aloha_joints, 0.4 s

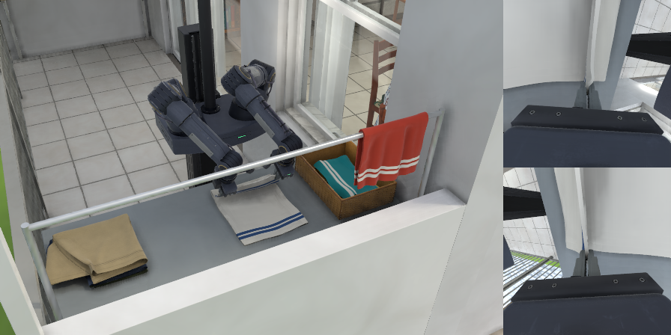R joints 8 58 19 85 147 -72 -59, 444 -145 875, -42 0 -91, 91 0 -42, 3. L joints -46 82 -65 83 49 81 -109, 444 91 875, -42 -1 -91, -91 -1 42, 3. Torso joints 568. Base. Camera 1867 -688 2143, -72 34 -60, 43 90 0
[-0.806, 1.427, -1.138, 1.444, 0.849, 1.405, -1.901, 0.03, 0.131, 1.016, 0.335, 1.483, 2.564, -1.254, -1.028, 0.03, 0.568, 0.000, 0.000, 0.000]

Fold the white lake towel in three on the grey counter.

[-0.694, 1.503, -1.108, 1.255, 0.837, 1.492, -1.841, 0.01, 0.161, 1.157, 0.373, 1.293, 2.535, -1.379, -1.069, 0.01, 0.568, 0.000, 0.000, 0.000]
